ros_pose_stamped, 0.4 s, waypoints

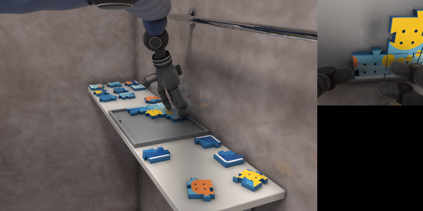R 834 -167 37, 33 9 -94, 4 99 11, 45, tips 0 -37 166, 15 38 167, -15 22 158. Base. Camera 393 -1073 403, 36 87 -33, 92 -38 0
pose: {position: {x: 0.8339, y: -0.1673, z: 0.0368}, orientation: {x: 0.027, y: 0.985, z: 0.053, w: 0.165}}
gripper: {position: 0.0451}
thumb: {thumb_x: 0.0000, thumb_y: -0.0372, thumb_z: 0.1658}
index: {index_x: 0.0152, index_y: 0.0383, index_z: 0.1666}
middle: {middle_x: -0.0152, middle_y: 0.0224, middle_z: 0.1578}
base: {forward: 0.0000, left: 0.0000, turn_left: 0.000}

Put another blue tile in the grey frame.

pose: {position: {x: 0.8180, y: -0.1227, z: 0.0569}, orientation: {x: -0.041, y: 0.986, z: 0.060, w: 0.153}}
gripper: {position: 0.0524}
thumb: {thumb_x: 0.0000, thumb_y: -0.0380, thumb_z: 0.1619}
index: {index_x: 0.0152, index_y: 0.0374, index_z: 0.1639}
middle: {middle_x: -0.0152, middle_y: 0.0369, middle_z: 0.1639}
base: {forward: 0.0000, left: 0.0000, turn_left: 0.001}
